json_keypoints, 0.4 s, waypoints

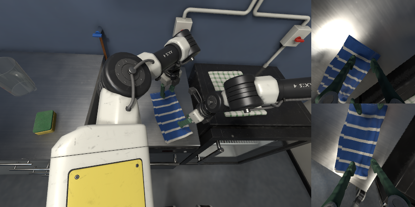R 557 55 894, 19 20 -96, 63 -78 -4, 50. L 731 134 891, 8 -2 -100, 62 -78 7, 50. Camera 258 252 1498, 54 -7 -84, -2 -100 7
{"right": {"points": [533.7, 30.8, 1009.4, 534.4, 82.2, 895.5, 578.7, 27.6, 892.8]}, "left": {"points": [721.2, 136.2, 1010.9, 752.4, 106.7, 893.6, 709.1, 161.1, 889.0]}}

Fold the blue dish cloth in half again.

{"right": {"points": [578.7, 18.4, 1008.0, 558.8, 72.6, 897.1, 623.1, 44.2, 894.0]}, "left": {"points": [683.5, 166.4, 1014.5, 720.8, 141.5, 897.8, 657.4, 169.7, 892.3]}}
